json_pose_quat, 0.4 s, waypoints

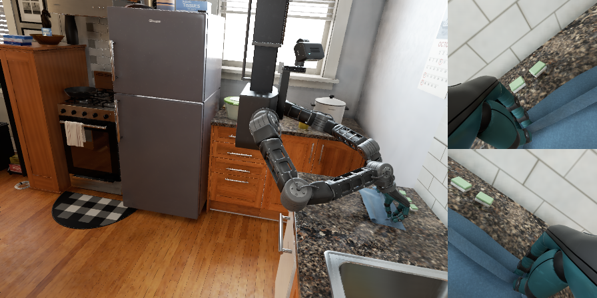R 605 -332 939, 0 0 -100, 100 -6 0, 0, tips 16 41 123, 21 56 126, 3 52 123, -13 54 122. L 628 -120 938, 0 0 -100, -100 6 0, 0, tips 15 -41 124, 22 -54 126, 4 -57 125, -13 -55 122. Base. Camera 54 -1400 1597, -14 91 -40, 98 18 7
{"right": {"position": [0.605, -0.332, 0.939], "rotation": [0.003, -0.727, -0.686, -0.001], "gripper": 0.000, "thumb": [0.016, 0.041, 0.123], "index": [0.021, 0.056, 0.126], "middle": [0.003, 0.052, 0.123], "ring": [-0.013, 0.054, 0.122]}, "left": {"position": [0.628, -0.120, 0.938], "rotation": [0.000, 0.686, -0.727, -0.003], "gripper": 0.000, "thumb": [0.015, -0.041, 0.124], "index": [0.022, -0.054, 0.126], "middle": [0.004, -0.057, 0.125], "ring": [-0.013, -0.055, 0.122]}, "base": [0.000, 0.000, 0.000]}

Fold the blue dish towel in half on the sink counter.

{"right": {"position": [0.604, -0.333, 0.938], "rotation": [0.002, -0.731, -0.683, 0.000], "gripper": 0.024, "thumb": [0.015, 0.027, 0.125], "index": [0.021, 0.066, 0.126], "middle": [0.004, 0.066, 0.125], "ring": [-0.013, 0.066, 0.122]}, "left": {"position": [0.628, -0.119, 0.938], "rotation": [-0.001, 0.687, -0.727, -0.003], "gripper": 0.024, "thumb": [0.015, -0.028, 0.124], "index": [0.021, -0.066, 0.125], "middle": [0.004, -0.067, 0.125], "ring": [-0.012, -0.066, 0.122]}}
